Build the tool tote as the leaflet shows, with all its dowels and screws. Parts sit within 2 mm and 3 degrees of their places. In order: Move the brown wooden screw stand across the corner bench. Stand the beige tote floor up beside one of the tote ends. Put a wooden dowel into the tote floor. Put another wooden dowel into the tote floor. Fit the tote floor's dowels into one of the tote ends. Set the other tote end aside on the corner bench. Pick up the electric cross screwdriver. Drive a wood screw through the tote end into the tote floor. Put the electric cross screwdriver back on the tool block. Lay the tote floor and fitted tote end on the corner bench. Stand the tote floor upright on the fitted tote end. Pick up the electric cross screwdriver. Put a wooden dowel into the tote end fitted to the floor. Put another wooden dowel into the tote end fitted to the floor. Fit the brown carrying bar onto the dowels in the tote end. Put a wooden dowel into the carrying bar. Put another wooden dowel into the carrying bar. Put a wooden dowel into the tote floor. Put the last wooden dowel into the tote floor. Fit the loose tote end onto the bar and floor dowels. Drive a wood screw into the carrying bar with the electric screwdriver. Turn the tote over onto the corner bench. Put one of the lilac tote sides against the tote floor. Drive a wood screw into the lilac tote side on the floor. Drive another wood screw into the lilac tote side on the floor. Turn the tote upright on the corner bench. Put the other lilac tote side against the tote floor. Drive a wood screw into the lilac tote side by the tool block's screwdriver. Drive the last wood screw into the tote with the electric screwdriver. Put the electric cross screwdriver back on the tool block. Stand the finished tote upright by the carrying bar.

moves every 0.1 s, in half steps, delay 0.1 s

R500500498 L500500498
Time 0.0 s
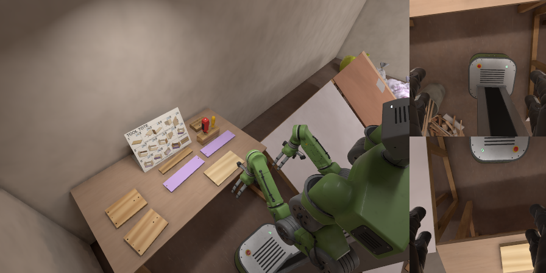C547 R624734424500600500420500440126t518426647i518574647m482574647r482426647e673699371 L559734379500600500580500560126t518574647i518426647m482426647r482574647e591699314

R502500498
R506502503502498498500
R511504507505492495500
R516508514509488491500
R524510521512482487500
R531512526514476484500
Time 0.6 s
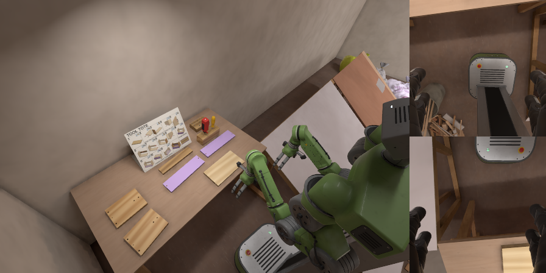C547 R626735425502600502422503437126t518426647i518574647m482574647r482426647e673700371 L559734379500600500580500560126t518574647i518426647m482426647r482574647e591699314

R538512533517472478500
R544512539519466474500
R547510546522462468500
R550506550522456464500
R550498554523450458500
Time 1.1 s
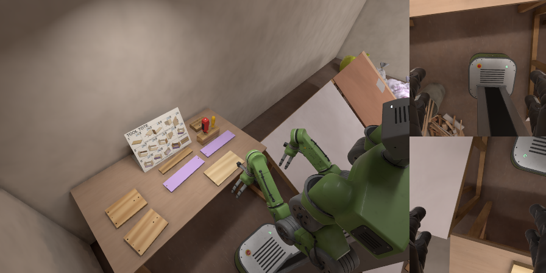C547 R635738434518597519443525422126t518426647i518574647m482574647r482426647e675702369 L559734379500600500580500560126t518574647i518426647m482426647r482574647e591699314

R550492558524446452500
R547484564523442444500
R541474565523440438500e516516488
R531464566522436432500e518520486
R519456565521432426500e520520484
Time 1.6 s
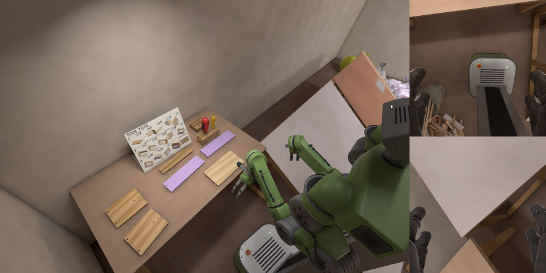C547 R649735453540575553507555417126t518426647i518574647m482574647r482426647e678705367 L559734379500600500580500560126t518574647i518426647m482426647r482574647e591700314

R503448561522432418500e522516484
R486444553520430412500e524516483
R467442544521430406500e526514483
R446442532522430398500e528514481
R427448518524432394500e528514481
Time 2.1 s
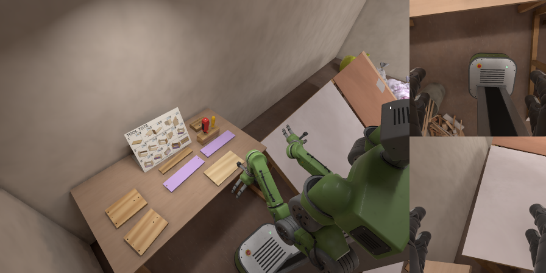C547 R649721469536532587584530454126t518426647i518574647m482574647r482426647e683709363 L559734379500600500580500560126t518574647i518426647m482426647r482574647e591700314

R409458503527432388500e530512481
R393472485529434387500e530512481
R381484466533436387500e528510481
R375494451539436392500e526510483
R374506439542438398500e520510482
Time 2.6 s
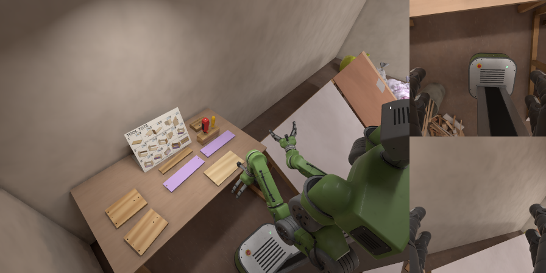C547 R627711470497496600587451501126t518426647i518574647m482574647r482426647e689712359 L559734379500600500580500560126t518574647i518426647m482426647r482574647e591700314

R379514431545440407500e514510486
R386518428546440415500e505512489
R395520431545444425500
R409522437542448434500
R424526447537452438500
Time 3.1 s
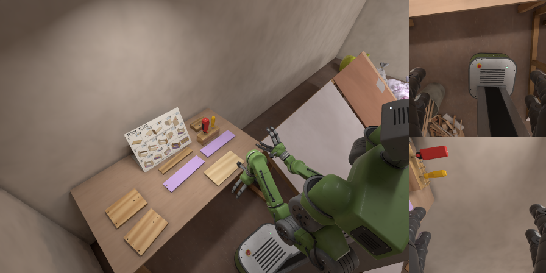C547 R592713452436489576512401495126t518426647i518574647m482574647r482426647e692714357 L559734379500600500580500560126t518574647i518426647m482426647r482574647e591700314

R440528459533456441500
R455534471527460443500e473518507
R472544481525466443500e471520509
R489550493523472442500e472518513
R506554503519478442500e472514513
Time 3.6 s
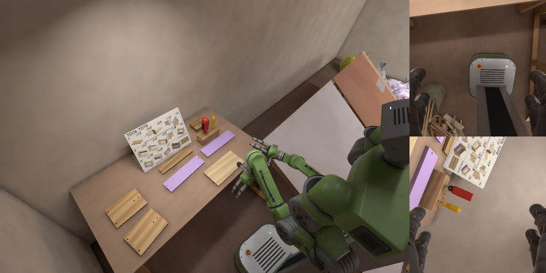C547 R577722441414508550472410467126t518426647i518574647m482574647r482426647e687718358 L559734379500600500580500560126t518574647i518426647m482426647r482574647e591700314

R521556512515482443500e474510515 L502498500
R534556518513486443500e476508515
R544554521512490445500e478508516
R554550524510494447500e480508516
R559544527508496449500e482508516
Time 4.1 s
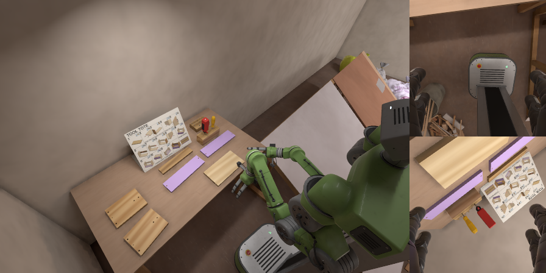C547 R581737443419545539441439447126t518426647i518574647m482574647r482426647e681721361 L559734379500600500580500560126t518574647i518426647m482426647r482574647e591700315

R565538530506500450500e482506518
R565530528505502454500e484506516
R565524526505502458500e486504514
R564518524502502462500e488504515
R560514519502504466500e488504513
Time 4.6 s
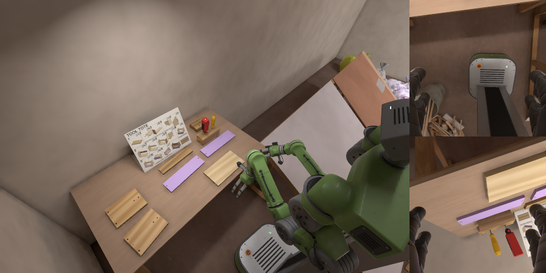C547 R600749452446573542422476442126t518426647i518574647m482574647r482426647e677723365 L559734379500600500580500560126t518574647i518426647m482426647r482574647e591700315

R552508516501504472500e491502511
R545506513501504476500e495500507 L500500498
R537504510500504480500e493502507
R529502507502504484500e495504507
R520500504501502490500
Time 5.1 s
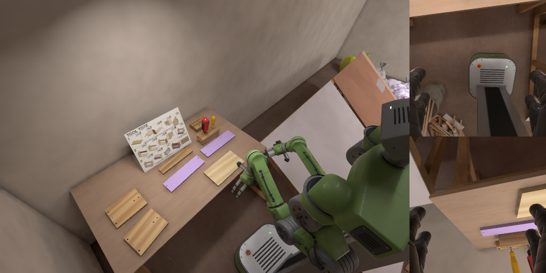C547 R613752456466583544417496444126t518426647i518574647m482574647r482426647e675723367 L559734379500600500580500560126t518574647i518426647m482426647r482574647e591700315

R510498501
hold
hold
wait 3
R502498496
hold
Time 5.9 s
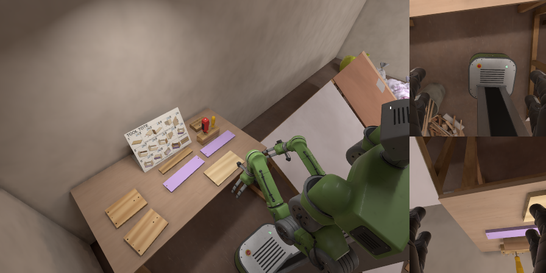C547 R616752457470584545416500445126t518426647i518574647m482574647r482426647e674724368 L559734379500600500580500560126t518574647i518426647m482426647r482574647e591700315

hold
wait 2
L498500498500500502500
L491504495497500506500
L483508490495502509500
L476510485494504513500
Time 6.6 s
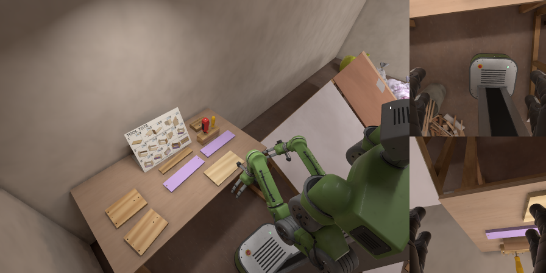C547 R616752457470584545416500445126t518426647i518574647m482574647r482426647e674724367 L558734378499600500580501560126t518574647i518426647m482426647r482574647e591700315

L466512482492504519500e503502492
L456514481489504525500
L448514478489506529500
L443512475486508533500
L436506476486510537500e503508490
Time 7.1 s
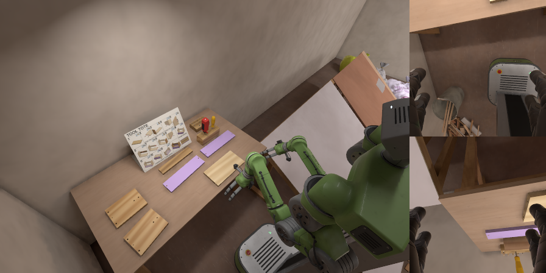C547 R616752457470584545416500445126t518426647i518574647m482574647r482426647e674723367 L548738374481598492580520556126t518574647i518426647m482426647r482574647e592702313

L428500477485512541500
L424496479482514546500
L423488483482518550500
L423478489482522552500e506516485
L426468499482524554500e506512483
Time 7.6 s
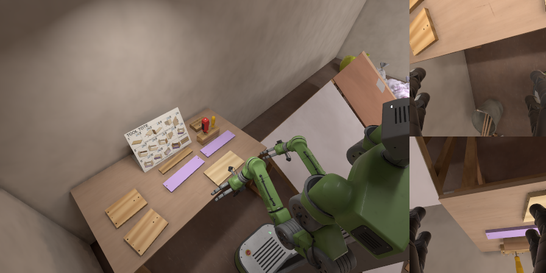C547 R616752457470584545416500445126t518426647i518574647m482574647r482426647e675723367 L528738368446582483572556541126t518574647i518426647m482426647r482574647e593706311

L430462510481528556500
L439454521479534558500
L449446536479538560500
L464442550481542560500
L480442566481548560500
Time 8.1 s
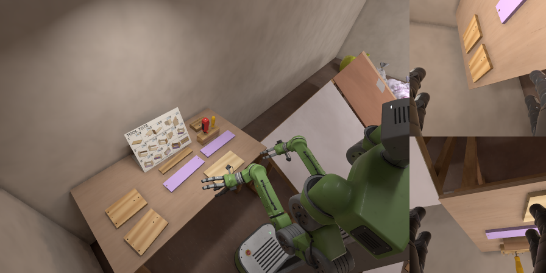C547 R616752457470584545416500445126t518426647i518574647m482574647r482426647e674723367 L511728371414549488547587516126t518574647i518426647m482426647r482574647e594710307

L499442580481552558500
L517446593481556556500
L538452603482560552500
L558462609482562550500
L573472613482566546500
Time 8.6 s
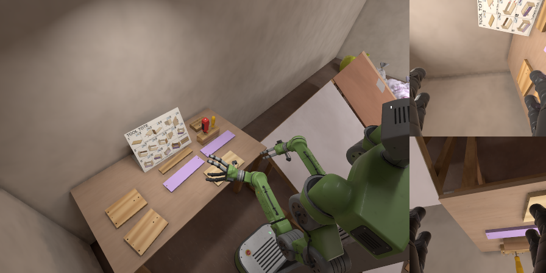C547 R616752457470584545416500445126t518426647i518574647m482574647r482426647e674723367 L510711395405499530495599487126t518574647i518426647m482426647r482574647e595714303

L587486613481568540500
L596496608478566536500
L601506598474564533500
L600516588470562529500
L596524576467560526500
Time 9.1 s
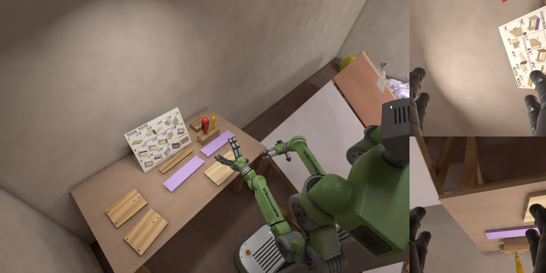C547 R616752457470584545416500445126t518426647i518574647m482574647r482426647e674723367 L533708424439481577453587485126t518574647i518426647m482426647r482574647e595717303

L587528563465554526500e498502518
L575534549463548526500e496504520
Re500500500 L560542535459542525500e495508522
Re500498500 L546546523455536525500e493510523
L529550509453528523500e493504523
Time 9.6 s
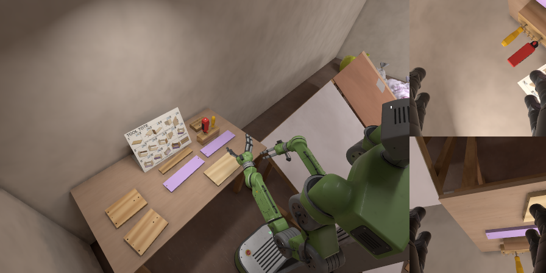C547 R616752457470584545416500445126t518426647i518574647m482574647r482426647e674723367 L555717441481501598429569486126t518574647i518426647m482426647r482574647e594718307

Re500496500 L514552500453522523500e491504523
R500500498 L501554488453518521500e491502523
Re500498500 L490554479453512521500e491502523
Re500498500 L479552471454506519500e491500521
Re500496500 L470548464456502517500e491500521
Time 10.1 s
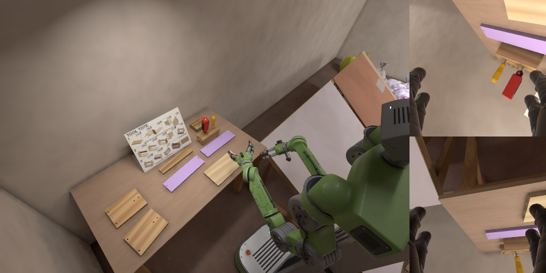C547 R616752457470584545416500445126t518426647i518574647m482574647r482426647e675722367 L558732440495538592414546477126t518574647i518426647m482426647r482574647e592720313

Re500496500 L464542460458500517500e492500519
Re500496500 L463536455460498517500e492500517
Re500496500 L461528455462496516500e492500517
Re500496500 L461522455466494514500e492500517
Re500496500 L465518458470492513500e492500515
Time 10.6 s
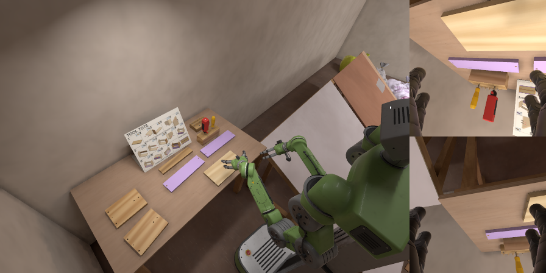C547 R616752457470584545416500445126t518426647i518574647m482574647r482426647e675722367 L549743429487567573409522464126t518574647i518426647m482426647r482574647e590720317

L466512460473492511500e492498513
L470508464477494509500e495498511
L475504469481494508500e495498509
Re500498500 L481502474485494506500e495500507
L486500480489496505500
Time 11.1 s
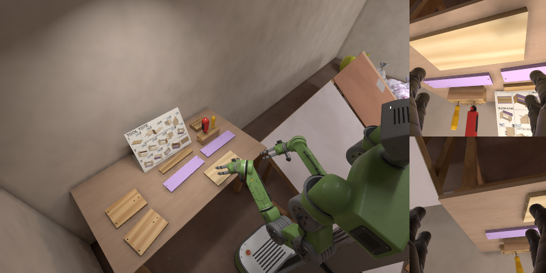C547 R616752457470584545416500445126t518426647i518574647m482574647r482426647e675721367 L540747419477580555410504456126t518574647i518426647m482426647r482574647e589720319

L491500487494496503500
L497500494496498502500
hold
hold
hold
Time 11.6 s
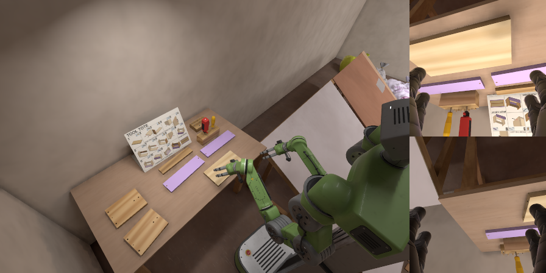C547 R616752457470584545416500445126t518426647i518574647m482574647r482426647e675721367 L537747416473583550412499453126t518574647i518426647m482426647r482574647e588720320

hold
L502498498
L502496496
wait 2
R500496498500502500500
R498484500500506498500
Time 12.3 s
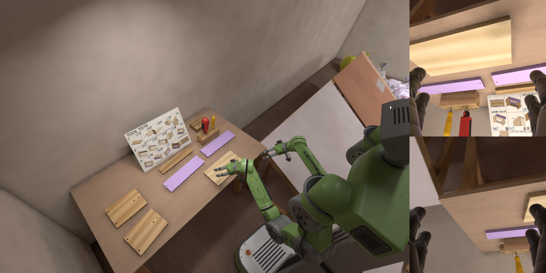C547 R616752457470584545416500445126t518426647i518574647m482574647r482426647e675721367 L538747416473583550411499453126t518574647i518426647m482426647r482574647e588720320

R496468502502508496500
R492438503504510496500
R489414505504508496500
R489406505502500500500
R489416505500492504500
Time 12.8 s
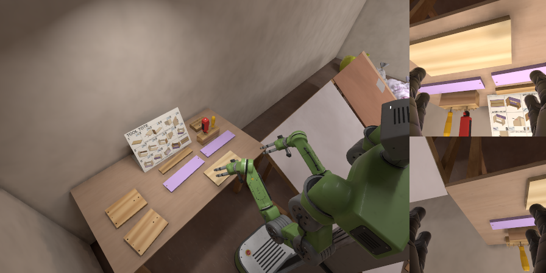C547 R614741458476584548413503451126t518426647i518574647m482574647r482426647e673718371 L538747416473583550412499453126t518574647i518426647m482426647r482574647e588720320

R493438505500488504500
R496462504500488504500
R500482502500492502500
hold
hold
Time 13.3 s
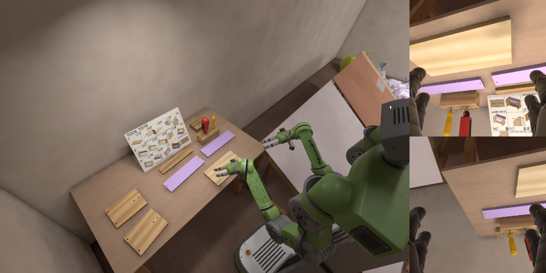C547 R612727459469583546417501444126t518426647i518574647m482574647r482426647e669715376 L538747416473583550411499453126t518574647i518426647m482426647r482574647e588720320

hold
B502500498
B508501492
B516502483
B525503474
R495504505498500500500 B534504466
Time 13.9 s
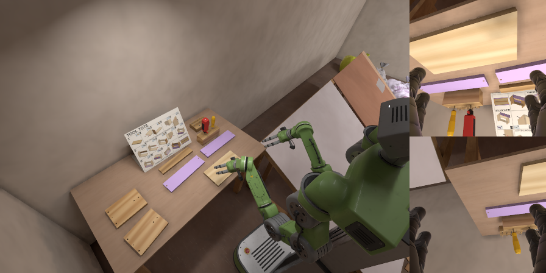C547 R614726462471583547416501446126t518426647i518574647m482574647r482426647e668715377 L538746421475582551410499456126t518574647i518426647m482426647r482574647e586720323

R495504505 B542505458
B548505451
B553505446
B557505442
B560506439
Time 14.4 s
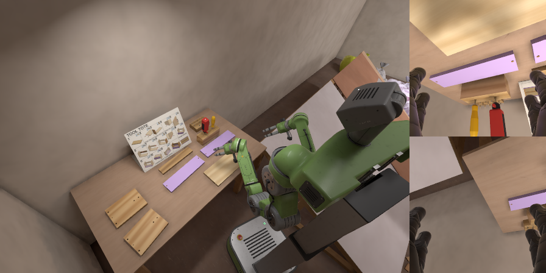C547 R621727484479583551408500461126t518426647i518574647m482574647r482426647e661715390 L539747456484583554404500472126t518574647i518426647m482426647r482574647e571720349

L502500500 B562506437
B562505437
B561505438
B559505440
B555505444
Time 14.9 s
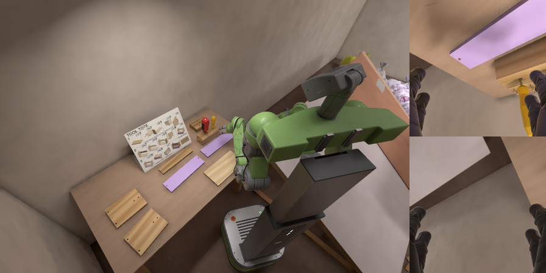C547 R636727510491584554402500483126t518426647i518574647m482574647r482426647e654715409 L550747501496583556400500494126t518574647i518426647m482426647r482574647e558720389

B549505450
B542505457
B535504464
B527503472
B519502480
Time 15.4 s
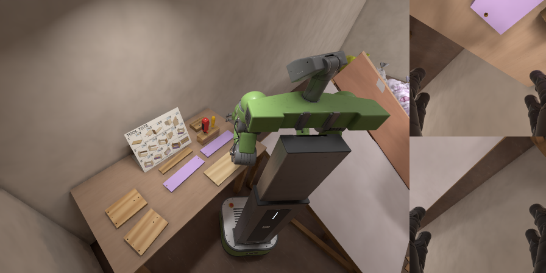C547 R650727526499584555400500499126t518426647i518574647m482574647r482426647e652714424 L564747531505583556401500510126t518574647i518426647m482426647r482574647e554720421

B510501490
hold
hold
hold
hold
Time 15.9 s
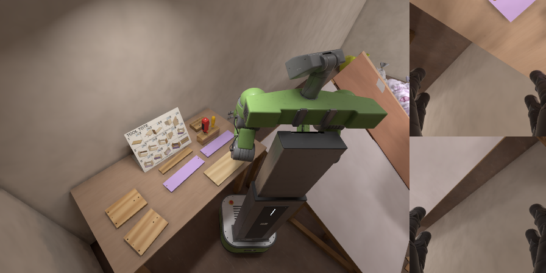C547 R653727527501583555400500501126t518426647i518574647m482574647r482426647e652714427 L567747535507583556401499513126t518574647i518426647m482426647r482574647e554720428

hold
hold
hold
hold
hold
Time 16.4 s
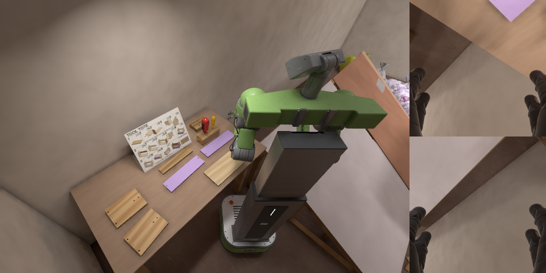C547 R653727528501584555400500501126t518426647i518574647m482574647r482426647e652715428 L567747536507583556401499513126t518574647i518426647m482426647r482574647e554720428

L495500505498492496500
L490504517495482491500
L482508534489468487500
L475510545486456480500
L468510553483444476500
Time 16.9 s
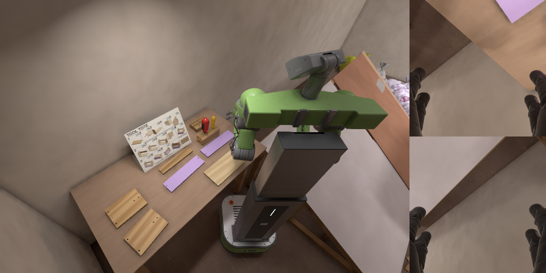C547 R653727528501583555400500501126t518426647i518574647m482574647r482426647e652715428 L564749540504585552400507496126t518574647i518426647m482426647r482574647e554719433

L461506556483438476500
L459502556483436476500
L458500551484436478500
L454498547484436478500
L449498542484434480500
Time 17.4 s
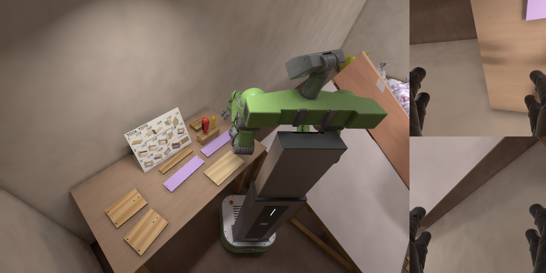C547 R653727528501583555400500501126t518426647i518574647m482574647r482426647e652715427 L554751554498592539421522443126t518574647i518426647m482426647r482574647e554712453

L445496538486434480500
L442496531486434482500
L435498523488434482500
L430498516488432484500
L423500505488432484500
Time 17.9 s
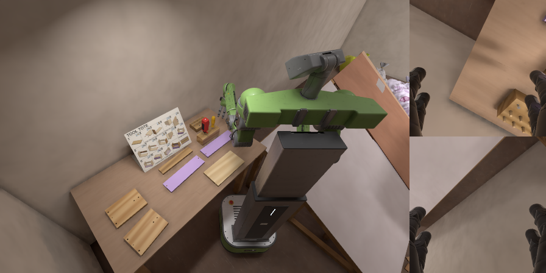C547 R653727528501583555400500501126t518426647i518574647m482574647r482426647e652715427 L539751563495597524472522406126t518574647i518426647m482426647r482574647e549701470

L416502496487432486500
L407508483487432488500
L402512474487432490500
L398518462487434490500
L395522453487438490500
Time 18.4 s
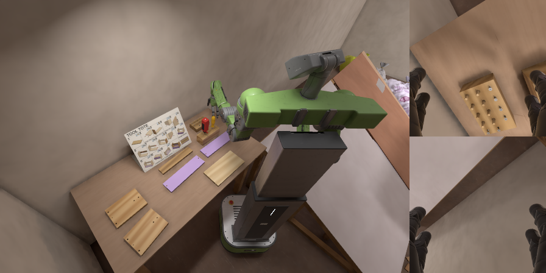C547 R653727528501583555400500501126t518426647i518574647m482574647r482426647e652715427 L515753560497600509534510406126t518574647i518426647m482426647r482574647e539693479

L401526448489446493500e450496498
L411526449490454497500e456502495
L436522458494468499500
L461512471496480500500
L484504484
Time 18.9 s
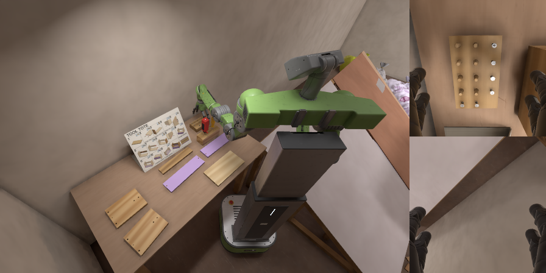C547 R653727528501583555400500501126t518426647i518574647m482574647r482426647e652715428 L494760548500600500569500427126t518574647i518426647m482426647r482574647e527691478

hold
L502498498
hold
hold
hold
Re500490496 L500512498t500494500i500506500m500506500r500494500
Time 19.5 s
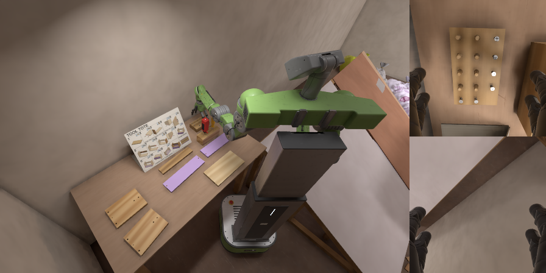C547 R653727528501584555400500501126t518426647i518574647m482574647r482426647e652715428 L492760547500600499570499429126t518574647i518426647m482426647r482574647e526691478

L500528500t500489500i500511500m500511500r500489500
L500550500502500500500t500493501i500507502m500507502r500493502
L500566500t500482503i500528504m500528504r500472504
L500568500t500500499i500502499m500502499r500498499
L500560502t500502499
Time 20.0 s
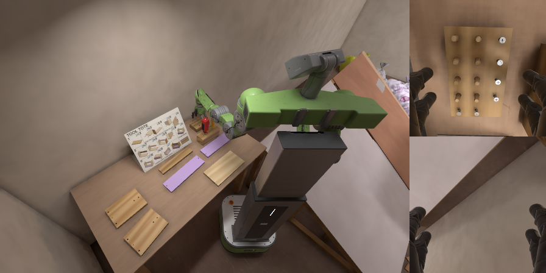C547 R653727528501584555400500501126t518426647i518574647m482574647r482426647e652714427 L492770547501600499570499429109t518563648i518438649m482438649r482562649e525693479

L500542500t500505498i500490497m500490497r500512497
L502524498t500489501i500516500m500517500r500484500
L502510498t500472501i500540499m500540499r500460499
Lt500501499i500497499m500497499r500502499
Lt500510498i500486498m500486498r500511498
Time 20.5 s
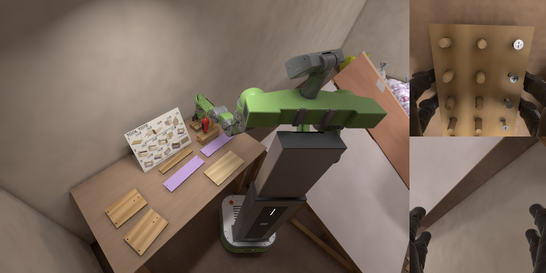C547 R653727528501583555400500501126t518426647i518574647m482574647r482426647e652714427 L492780548500600500570500429086t518553648i518451648m482451648r482552648e524695481

Lt500512498i500483498m500483498r500513498
Lt500506499i500491498m500491498r500508498
Lt500501500i500498500m500498500r500502500
Lt500499500i500502500m500502500r500499500
L500498496
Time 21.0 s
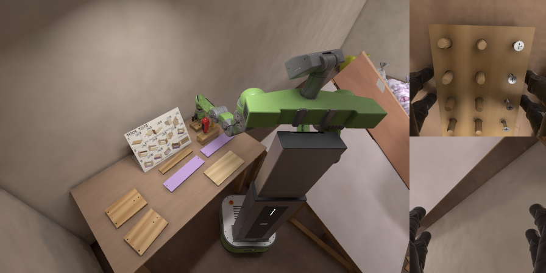C547 R653727528501584555400500501126t518426647i518574647m482574647r482426647e652714427 L492781548500600500570500429112t518563646i518436646m482436646r482564646e524695481

Lt500499500
hold
Lt500496500i500504500m500504500r500495500
Lt500490500i500510500m500510500r500489500
Lt500489500i500512500m500512500r500487500
Lt500491500i500512500m500512500r500487500
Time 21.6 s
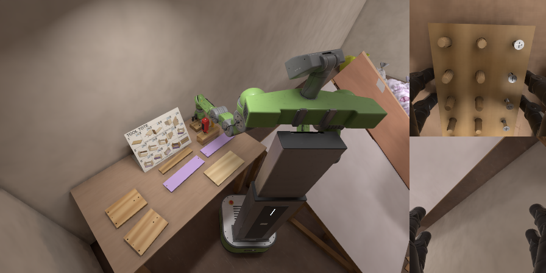C547 R653727528501584555400500501126t518426647i518574647m482574647r482426647e652714427 L492781548500600500570500429101t518558646i518442647m482442647r482558646e524696481

Lt500497500i500512500m500512500r500494500
Lt500504501i500504501m500504501r500495501
Lt500492501i500521499m500521499r500477499
Lt500478500i500536495m500536495r500460495
Lt500471498i500545490m500545490r500451490
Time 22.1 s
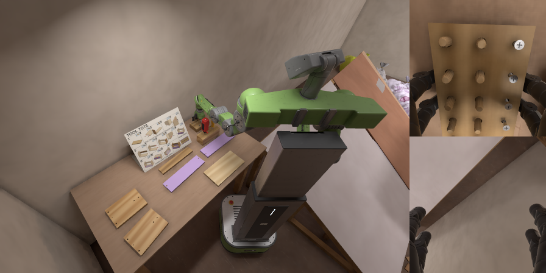C547 R653727528501584555400500501126t518426647i518574647m482574647r482426647e652714427 L492781548500600500570500429087t518554647i518451647m482451647r482552646e524695481

Lm500545490
Li500545490
hold
hold
hold
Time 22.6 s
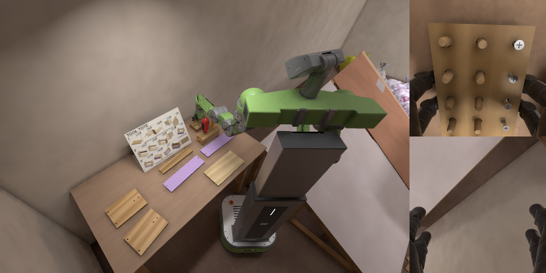C547 R653727528501584555400500501126t518426647i518574647m482574647r482426647e652714427 L492781548500600500570500429084t518551647i518452647m482452647r482551646e524695481

hold
hold
L504496498
hold
hold
